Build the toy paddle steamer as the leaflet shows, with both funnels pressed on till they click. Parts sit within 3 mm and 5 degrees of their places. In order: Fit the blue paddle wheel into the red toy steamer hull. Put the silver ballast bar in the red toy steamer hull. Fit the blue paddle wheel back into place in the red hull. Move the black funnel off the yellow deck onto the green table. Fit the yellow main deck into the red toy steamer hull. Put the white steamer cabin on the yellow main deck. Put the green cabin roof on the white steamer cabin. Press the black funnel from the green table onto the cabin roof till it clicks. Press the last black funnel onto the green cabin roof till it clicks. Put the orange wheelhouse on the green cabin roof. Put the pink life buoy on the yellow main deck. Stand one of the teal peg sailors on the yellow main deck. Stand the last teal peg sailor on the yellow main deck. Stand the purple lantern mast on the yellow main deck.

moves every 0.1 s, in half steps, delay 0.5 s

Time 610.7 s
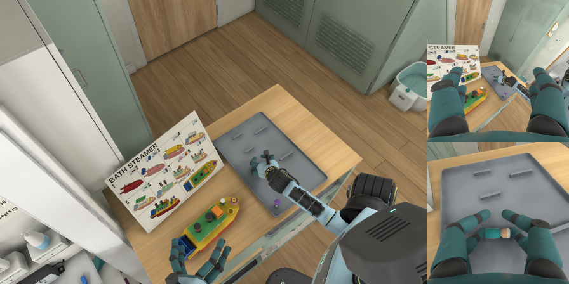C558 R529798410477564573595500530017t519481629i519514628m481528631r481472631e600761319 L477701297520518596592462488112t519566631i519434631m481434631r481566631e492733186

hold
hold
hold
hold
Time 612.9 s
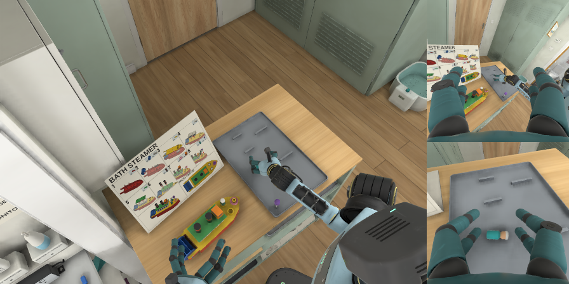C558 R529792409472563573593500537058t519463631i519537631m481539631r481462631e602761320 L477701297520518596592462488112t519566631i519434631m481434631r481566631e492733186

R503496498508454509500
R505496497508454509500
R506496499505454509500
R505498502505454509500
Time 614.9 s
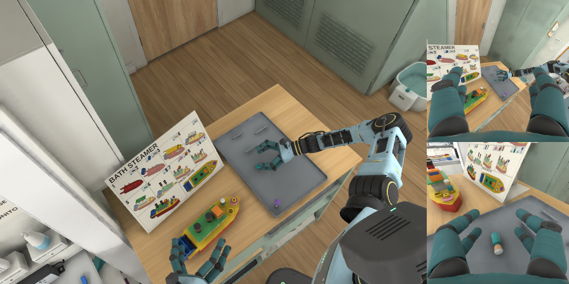C558 R529787408407534489489500599059t519462631i519537631m481538631r481462631e623710385 L477701297520518596592462488112t519566631i519434631m481434631r481566631e492733186

hold
hold
hold
hold
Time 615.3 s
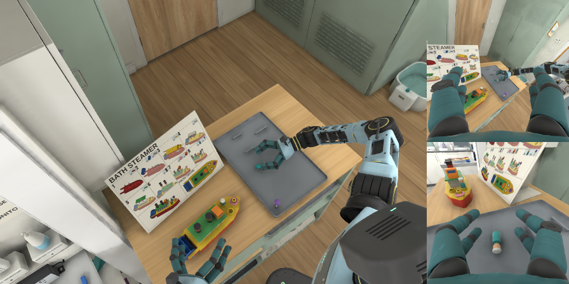C558 R529788408409531474473500596059t519462631i519537631m481538631r481462631e619715386 L477701297520518596592462488112t519566631i519434631m481434631r481566631e492733186

hold
hold
R501498497
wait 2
R502500496t500512500i500488500m500488500r500512500
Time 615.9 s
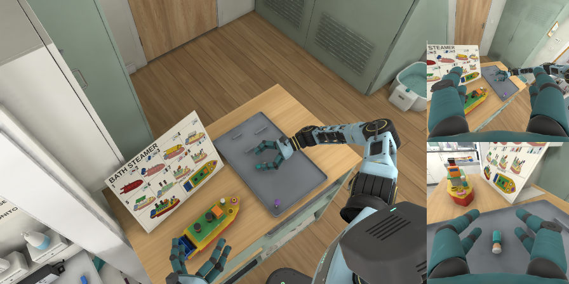C558 R529789407409531472470500596059t519462631i519537631m481538631r481462631e618718385 L477701297520518596592462488112t519566631i519434631m481434631r481566631e492733186

R502504495
R502508495500498500500t500512500i500488500m500488500r500512500
R502510495t500505500i500495500m500495500r500505500
R501512497t500504500i500495500m500495500r500505500
R501512497i500497499m500498499
R501512497t500506498i500492498m500492498r500508498
R501512497t500502499i500497499m500498499r500502499
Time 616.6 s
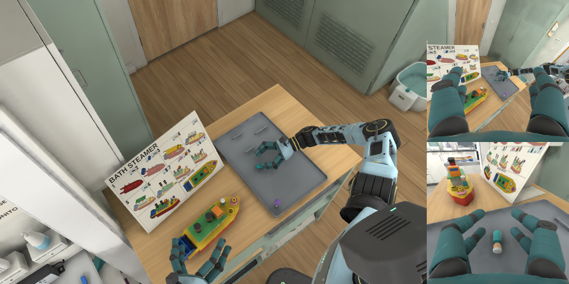C558 R529790407409531472470500595039t519473631i519528631m481529631r481471631e618718385 L477701297520518596592462488112t519566631i519434631m481434631r481566631e492733186

R501512497t500499500i500501500m500499501r500500501
R501512497r500498501
R502512499i500502501
R502510499
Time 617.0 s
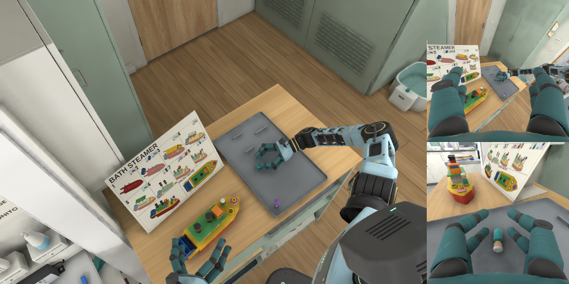C558 R529792407410531471469500595029t519478631i519523631m481524630r481477631e617720385 L477701297520518596592462488112t519566631i519434631m481434631r481566631e492733186

R501512497
R501512497
R502512499
R502510499
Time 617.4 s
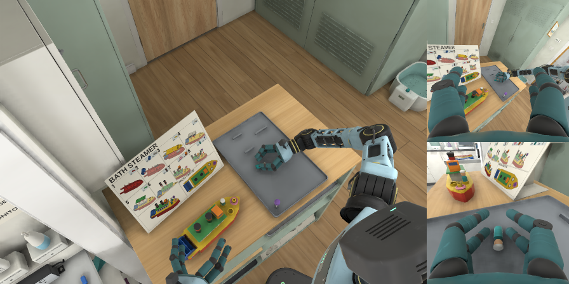C558 R529794407410531471469500595027t519478631i519522630m481522631r481478631e617722384 L477701297520518596592462488112t519566631i519434631m481434631r481566631e492733186

R501510497
R501510497
R501506497
hold
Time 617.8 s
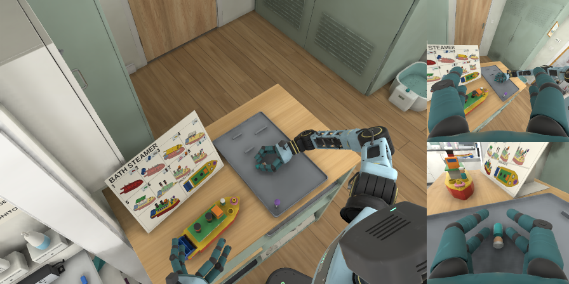C558 R529796407410531471469500595028t519478631i519522631m481522631r481478631e616725383 L477701297520518596592462488112t519566631i519434631m481434631r481566631e492733186

hold
Rt500504500i500495500m500495500r500505500
R502498499
Rt500504500i500495500m500495500r500505500
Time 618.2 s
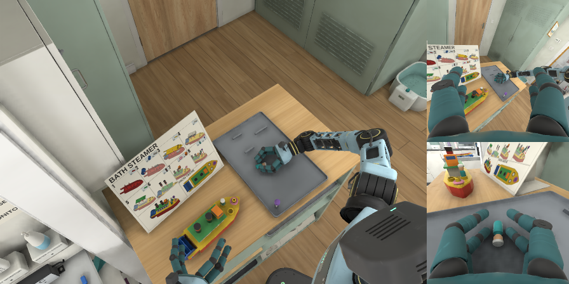C558 R529798407410531471469500595028t519478631i519522631m481522631r481478631e615726382 L477701297520518596592462488112t519566631i519434631m481434631r481566631e492733186

Rt500504500i500495500m500495500r500505500
Rt500504500i500495500m500495500r500505500
Rt500504500i500495500m500494500r500505500
R501498497t500504500i500495500m500499500r500501500
Rt500504500i500495500
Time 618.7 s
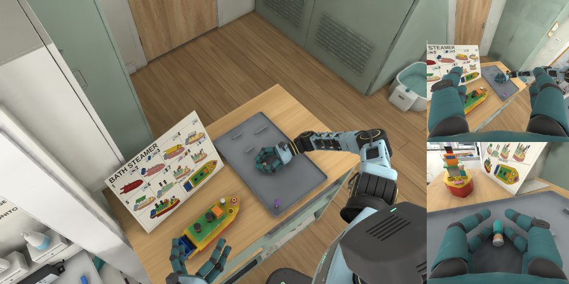C558 R529798407410531471470500595021t519481631i519518631m481519631r481481631e615727382 L477701297520518596592462488112t519566631i519434631m481434631r481566631e492733186

Rt500504500i500495500
Rt500504500i500495500m500499499
Rt500504500i500495500
Rt500504500
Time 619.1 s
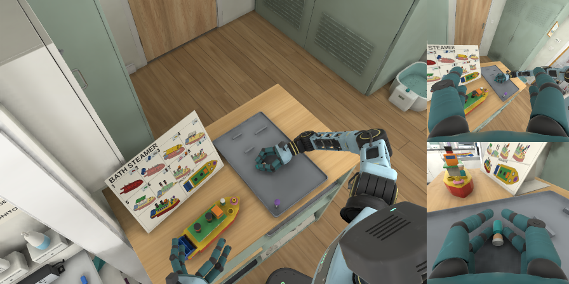C558 R529798407410531471470500595010t519486631i519513631m481515632r481484632e615727382 L477701297520518596592462488112t519566631i519434631m481434631r481566631e492733186

Ri500499499m500498499r500502499
Rt500502499i500495498m500493498r500507498
Rt500506496i500489494m500487495r500513495
Rt500509495i500483492m500482493r500518493
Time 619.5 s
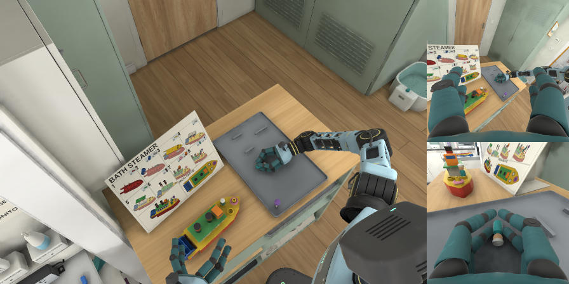C558 R529798407410531471470500595000t519491631i519507631m481516632r481484632e615726382 L477701297520518596592462488112t519566631i519434631m481434631r481566631e492733186

Ri500484492
Ri500485492r500517493
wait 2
R501484497
R502468499
R503450501502508499500
R502440499502518496500
R501452497502530492500
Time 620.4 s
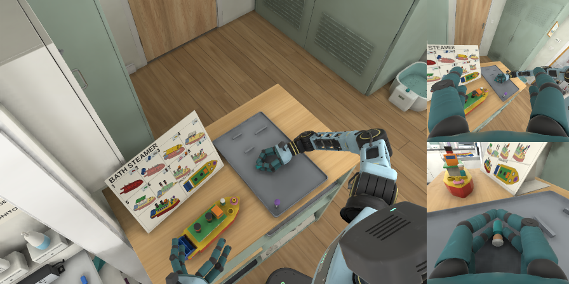C558 R529798407410531471470500595000t519494630i519504631m481514631r481486631e615726382 L477701297520518596592462488112t519566631i519434631m481434631r481566631e492733186

R497470495502538487500e528428509
R497486495501542486500e530454497
R497492495500544484500
R500494496498546485500
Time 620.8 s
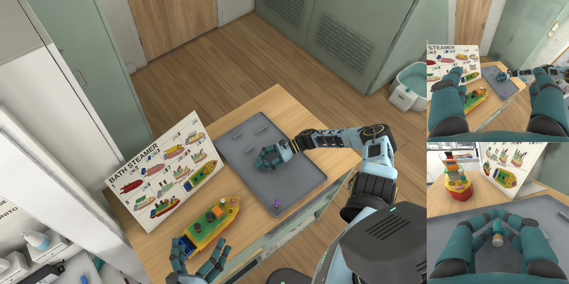C558 R529793407409532474472499596000t519494630i519504631m481514631r481486631e617722384 L477701298520518596592462488112t519566631i519434631m481434631r481566631e492733186

R503494498498546485500
R504492500498546485500
R502492499498546485500
R498492501497546486500
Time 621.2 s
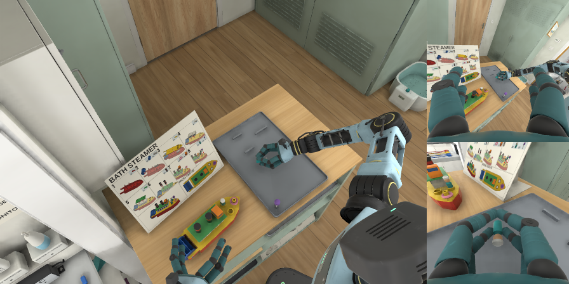C558 R529788408408539494494499600000t519494630i519504631m481514631r481486631e622710386 L477701297520518596592462488112t519566631i519434631m481434631r481566631e492733186

R497494499494544485500
R497496499491540480500
R497496502488534475500
R498496504484520468500m500484493
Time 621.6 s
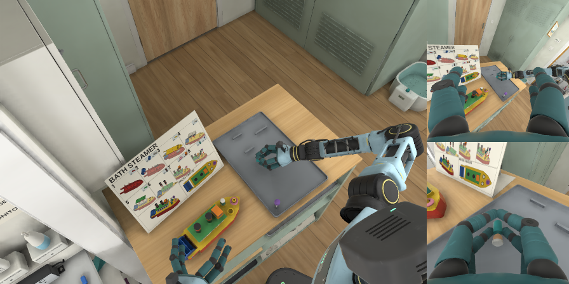C558 R529788408414547518520500598000t519494630i519504631m481514631r481486631e632714378 L477701297520518596592462488112t519566631i519434631m481434631r481566631e492733186

R498496505481506462500
R498496505480496461500
R498498505479490459500
R498498504479486459500e454434593
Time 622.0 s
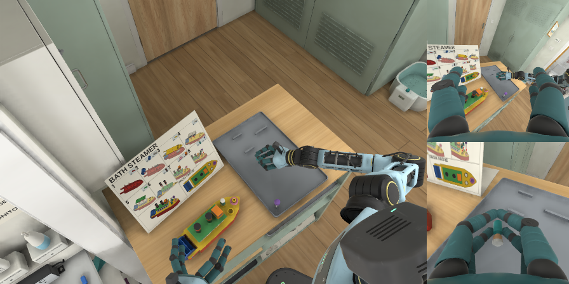C558 R528787409426556536544500590000t519494630i519504631m481514631r481486631e636730362 L477701297520518596592462488112t519566631i519434631m481434631r481566631e492733186

R498498504478486457500
R498498504478486457500
R498498505480486456500
R499496507483486457500
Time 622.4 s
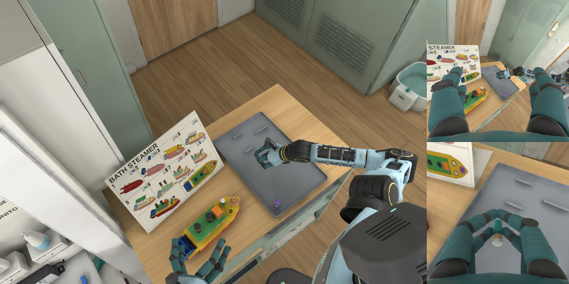C558 R528787410441574532548500588000t519494630i519504631m481514631r481486631e632731366 L477701297520518596592462488112t519566631i519434631m481434631r481566631e492733186

R501496506483486457500
R500496504483486457500
R498498504484486456500
R495498503486486455500
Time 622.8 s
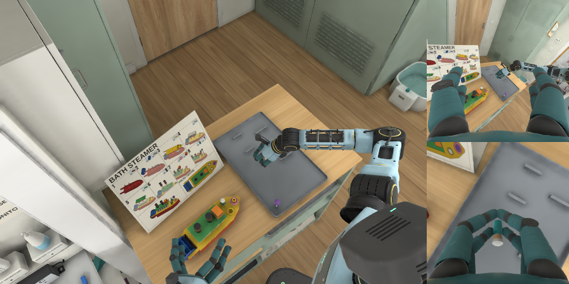C558 R528788410459590518540500592000t519494630i519504631m481514631r481486631e623721381 L477701297520518596592462488112t519566631i519434631m481434631r481566631e492733186

R492500502486486455500
R494500501486486455500
R493502499489486456500
R496510500491488459500
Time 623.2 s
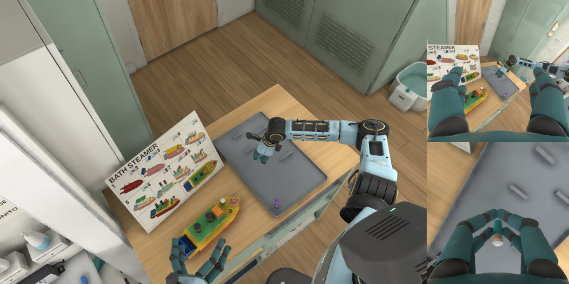C558 R528788411482598506533500594000t519494630i519504631m481514631r481486631e612720387 L477701297520518596592462488112t519566631i519434631m481434631r481566631e492733186

R496520500494490464500
R497534499497492474500
R497540499
R499534498
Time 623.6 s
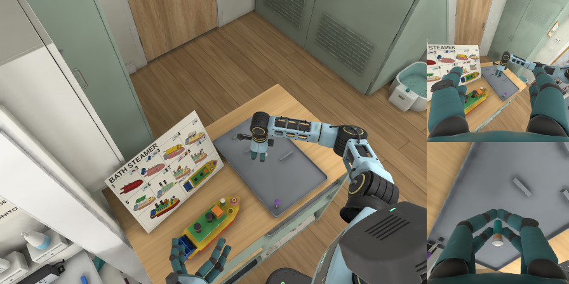C558 R528789412508600497525501597000t519494630i519504631m481514631r481486631e597727387 L477701297520518596592462488112t519566631i519434631m481434631r481566631e492733186

R502522499
R503510498500500500500
hold
hold
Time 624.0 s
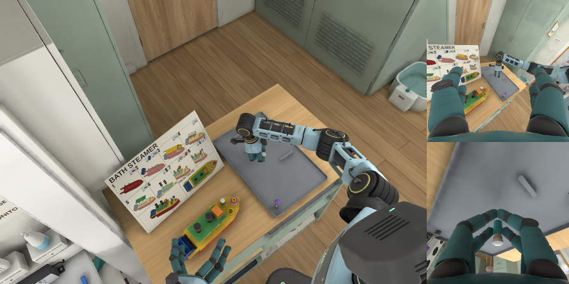C558 R527793412528596493519501598000t519494630i519504631m481514631r481486631e583730386 L477701297520518596592462488112t519566631i519434631m481434631r481566631e492733186

hold
hold
R502502499501500502500
R502506499502500503500
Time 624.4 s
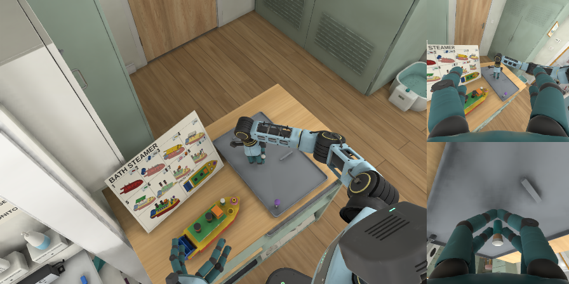C558 R528796412529595494519501598000t519494630i519504631m481514631r481486631e581732385 L477701297520518596592462488112t519566631i519434631m481434631r481566631e492733186

R502508499503500505500
R502508499501500506500
R502508499
R502508499
R501506497
R501504497
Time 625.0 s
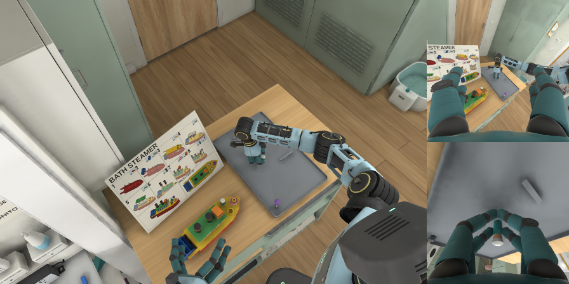C558 R527797412529596494519501598000t519494630i519504631m481514631r481486631e581732385 L477701297520518596592462488112t519566631i519434631m481434631r481566631e492733186

R501504497
R502504499
R502504499
R502504499
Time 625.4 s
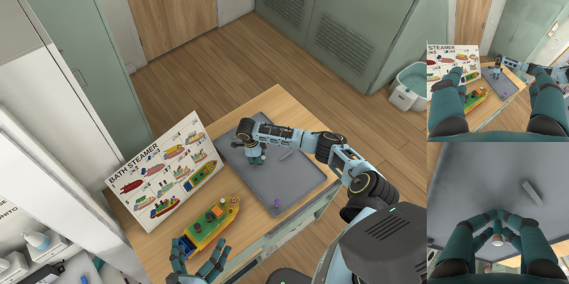C558 R527799412526596494519501598000t519494630i519504631m481514631r481486631e582733385 L477701297520518596592462488112t519566631i519434631m481434631r481566631e492733186

R502504499
R501504497
hold
R502498499
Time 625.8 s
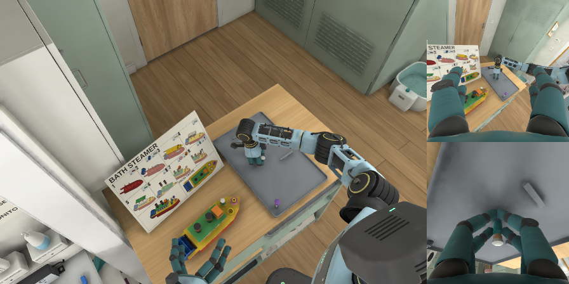C558 R527800412526596494519501598000t519494630i519504631m481514631r481486631e582733384 L477701297520518596592462488112t519566631i519434631m481434631r481566631e492733186

hold
hold
hold
hold
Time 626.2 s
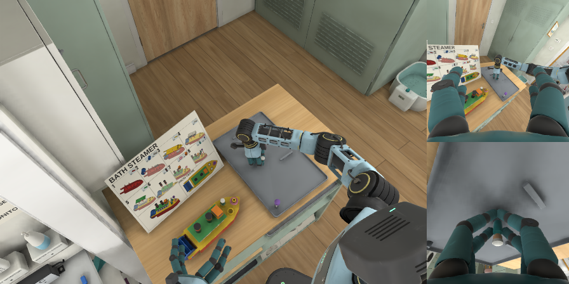C558 R527800412526596494519501598000t519494630i519504630m481514631r481486631e582733384 L477701297520518596592462488112t519566631i519434631m481434631r481566631e492733186

hold
Rt500506497i500488494m500486494r500514494
Rt500497499i500500497m500495497r500506497
Rt500488501i500513501m500505500r500495500
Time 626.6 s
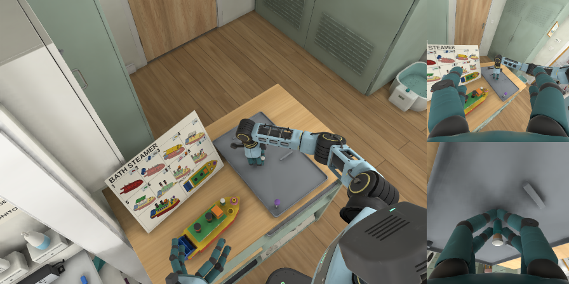C558 R527800412526596494519501598000t519494630i519504630m481514631r481486631e582733384 L477701297520518596592462488112t519566631i519434631m481434631r481566631e492733186

Rt500485501i500518501m500508500r500492500
Rm500509500r500491500
Rm500506500r500494500
Ri500506500m500502500r500498500
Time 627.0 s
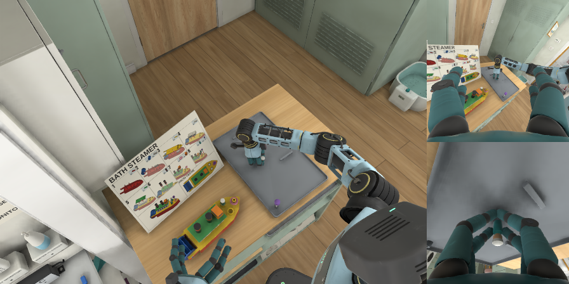C558 R527800412526596494519501598000t519493630i519504630m481514631r481486631e582733384 L477701297520518596592462488112t519566631i519434631m481434631r481566631e492733186

Ri500504500
R503492498i500503500
R502478496
R503456498502500503500i500499500
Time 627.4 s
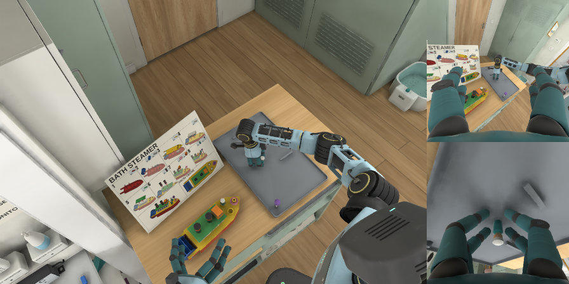C558 R527800412526596494519501598025t519478631i519520631m481522631r481478631e582733384 L477701297520518596592462488112t519566631i519434631m481434631r481566631e492733186

R503434498502502512500
R505428497505504525500
R508436498508506535500
R510450497509508541500
R510464497509510543500
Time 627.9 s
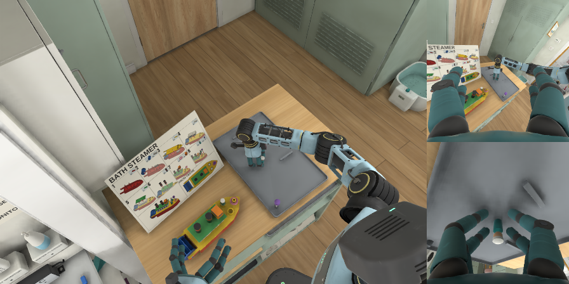C558 R527799412526596494519501598031t519477631i519524631m481523631r481477631e582733384 L477701297520518596592462488112t519566631i519434631m481434631r481566631e492733186

R508474498509510545500
R508480498509510545500
R508484498511508544500
R510486497512508546500
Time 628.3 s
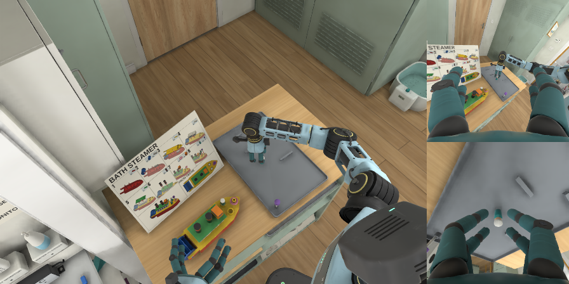C558 R528788412515599497520500598030t519477631i519523631m481523631r481477631e592729387 L477701297520518596592462488112t519566631i519434631m481434631r481566631e492733186

R505488493512506546500e572438489
R501490490512506546500e569490468
R502490492514508545500e570538444
R510492497516510544500
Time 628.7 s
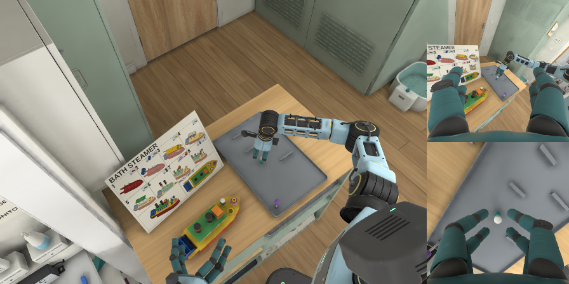C558 R528784412489599503526500597029t519477631i519523631m481523631r481477631e607722388 L477701297520518596592462488112t519566631i519434631m481434631r481566631e492733186

R513492499517510543500
R512494498517510543500
R510496497517510543500
R508498498517510543500
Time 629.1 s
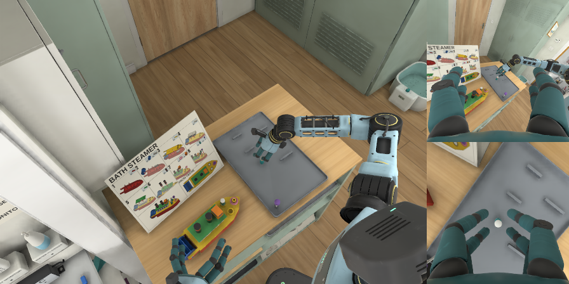C558 R528781412464593511530500595029t519477631i519523631m481523631r481477631e620712386 L477701297520518596592462488112t519566631i519434631m481434631r481566631e492733186

R507500496518508540500
R505502497516508537500
R505504497515506531500
R505508497511506524500
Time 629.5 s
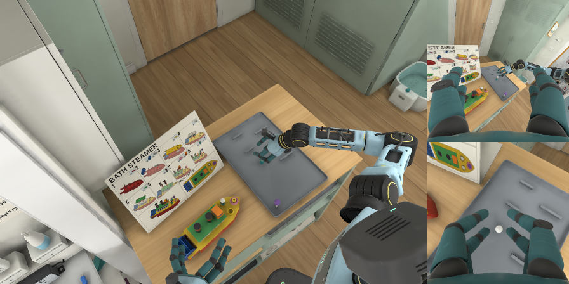C558 R529780412443579521535500594029t519477631i519523631m481523631r481477631e631722374 L477701297520518596592462488112t519566631i519434631m481434631r481566631e492733186

R505508497507504517500
R502508496504502511500
R501506497
hold
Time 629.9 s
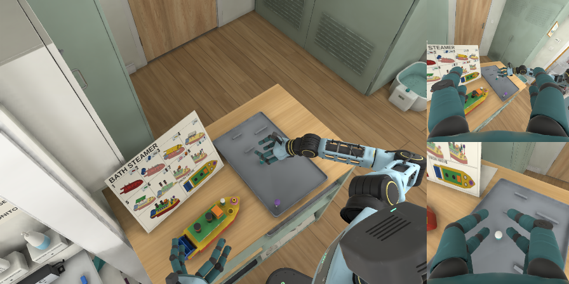C558 R530779412428561532540500592029t519477631i519523631m481523631r481477631e637730361 L477701297520518596592462488112t519566631i519434631m481434631r481566631e492733186

R502500499
hold
hold
R502508499
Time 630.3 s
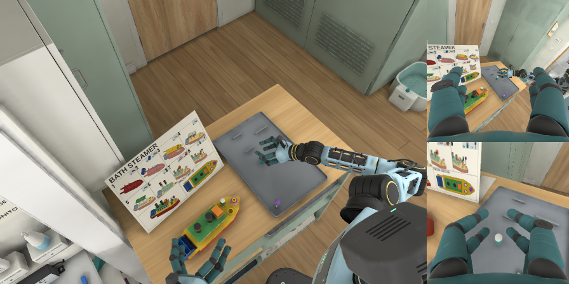C558 R530780412422551536542500591029t519477631i519523631m481523631r481477631e638733356 L477701297520518596592462488112t519566631i519434631m481434631r481566631e492733186

R503518501
R503530501
R504540500
R504544500
R503546498
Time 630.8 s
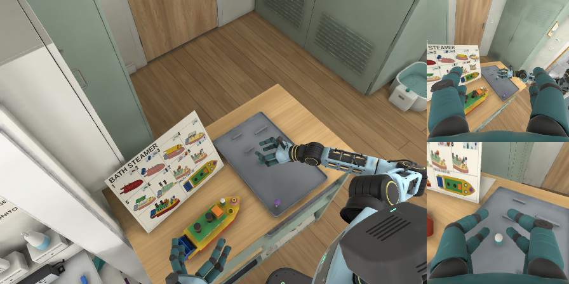C558 R530781412421550537542500591029t519477631i519523631m481523631r481477631e638733356 L477701297520518596592462488112t519566631i519434631m481434631r481566631e492733186

R502540499
R502534499
R502524499
R501514497
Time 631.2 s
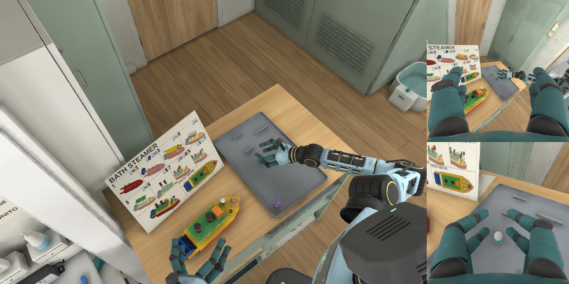C558 R530786412421550537542500591029t519477631i519523631m481523631r481477631e636734356 L477701297520518596592462488112t519566631i519434631m481434631r481566631e492733186

R502506499
hold
hold
hold
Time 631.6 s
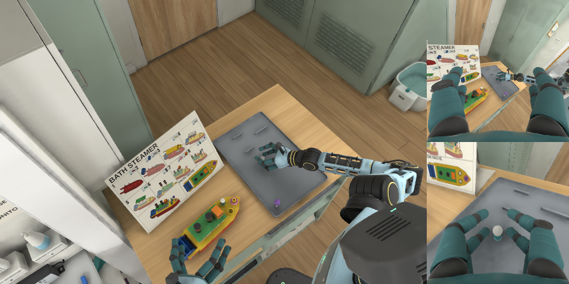C558 R530793412421550537542500591029t519477631i519523631m481523631r481477631e635736357 L477701297520518596592462488112t519566631i519434631m481434631r481566631e492733186

Rt500505500i500495500m500496500r500505500
hold
Rt500505500i500495500m500496500r500505500
Rt500505500i500495500m500496500r500505500
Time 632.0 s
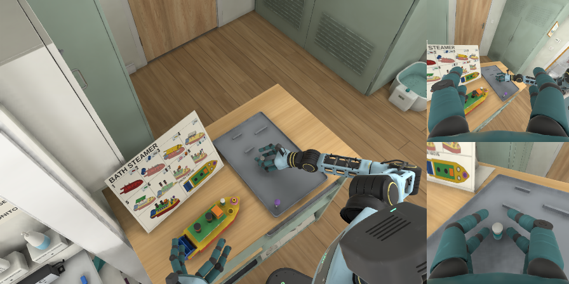C558 R530795412421550537542500591029t519477631i519523631m481523631r481477631e634736357 L477701297520518596592462488112t519566631i519434631m481434631r481566631e492733186

Rt500505500i500495500m500496500r500505500
Rt500505500i500495500m500496500r500505500
Rt500505500i500495500m500496500r500505500
Rt500505500i500495500m500501500r500499500
Rt500505500i500495500r500499500
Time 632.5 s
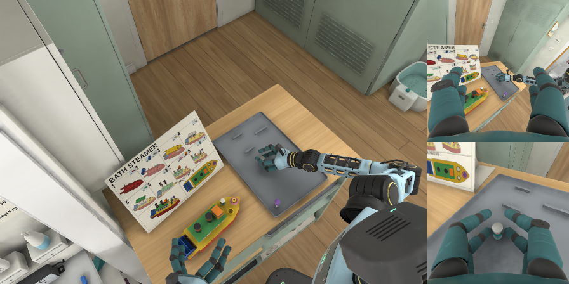C558 R530795412421550537542500591019t519483631i519518631m481519631r481482631e634736357 L477701297520518596592462488112t519566631i519434631m481434631r481566631e492733186

Rt500505500i500495500
Rt500505500i500495500
Rt500501500i500497500r500502499
Rt500503498i500495497m500493498r500508497
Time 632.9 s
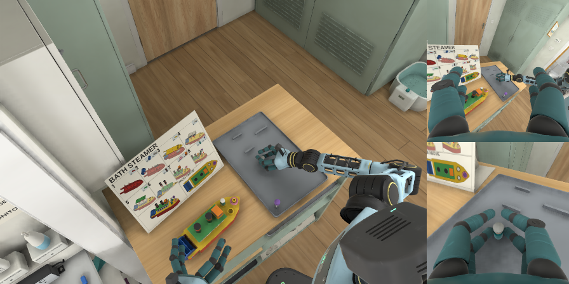C558 R530795412421550537542500591007t519489631i519512631m481517631r481485632e634736357 L477701297520518596592462488112t519566631i519434631m481434631r481566631e492733186

Rt500502499i500496499m500496500r500506499
Ri500497499m500499500r500502500
Rt500505498i500492497m500493498r500507498
Rt500509496i500486494m500487495r500512495
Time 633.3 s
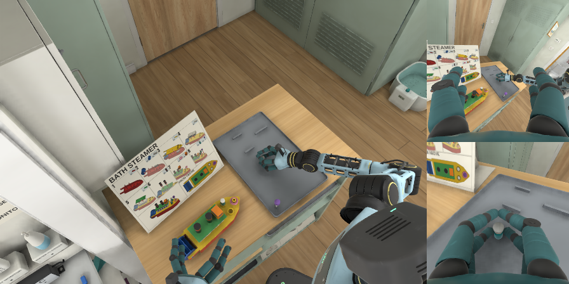C558 R530795412421550537542500591000t519494631i519508631m481518631r481484632e634736357 L477701297520518596592462488112t519566631i519434631m481434631r481566631e492733186

Rt500510495i500485492m500485494r500514493
Rr500514494
hold
Ri500486493
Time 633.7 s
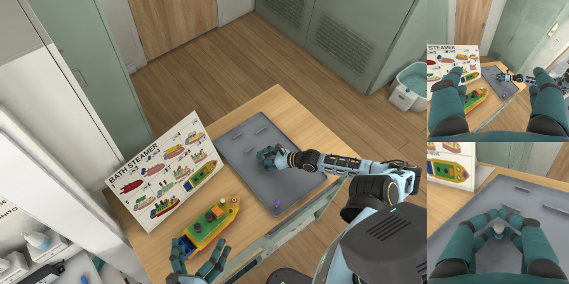C558 R530795412421550537542500591000t519494631i519507631m481517631r481486631e634736357 L477701297520518596592462488112t519566631i519434631m481434631r481566631e492733186

R501486497
R499470494
R490454478500492500500
R476446458500484500500
R461448435500472500500e508458539
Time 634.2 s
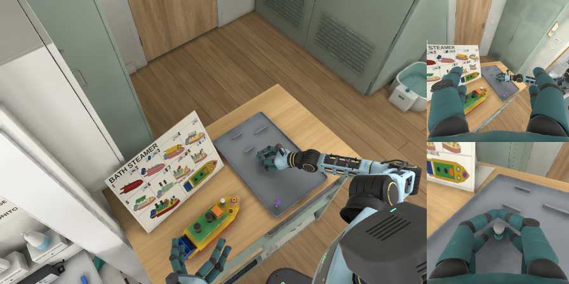C558 R530795412421550537542500591000t519495631i519506631m481516631r481487631e634736357 L477701297520518596592462488112t519566631i519434631m481434631r481566631e492733186

R449454414501464502500e500454553
R442462402501458502500e490452563
R439468397500456500500e478456567
R437472393500456500500e467458572
